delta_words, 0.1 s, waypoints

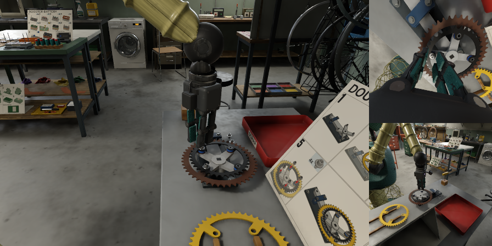R 43 330 527, 1 100 0, 62 0 -79, 21. Base. Camera 1312, 0 48 87, 100 0 0

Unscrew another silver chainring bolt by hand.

R left 10 down 10 near 8 cw 10 open 3 B500500500
